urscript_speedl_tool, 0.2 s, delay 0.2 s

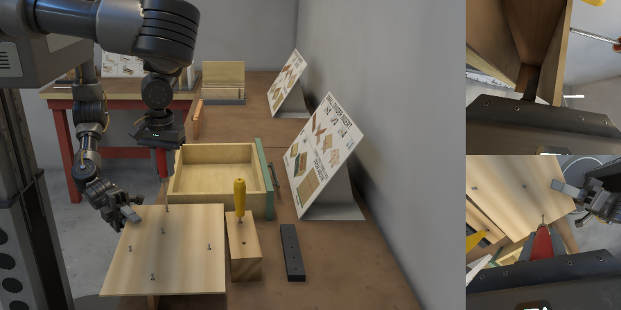R -175 455 885, 0 100 2, -96 0 28, 27. L -245 581 826, 67 0 -74, 0 -100 0, 22. Base. Camera 1469, 0 42 91, 100 0 0

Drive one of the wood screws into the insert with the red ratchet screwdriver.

speedl(in_tool([0.001, 0.003, 0.000, -0.02, 0.01, -2.24]), a=5) # right
rq_move(255) # right
speedl(in_tool([0.000, 0.000, 0.000, 0.00, 0.00, 0.00]), a=5) # left
rq_move(204) # left
set_base([0.000, 0.000, 0.00])
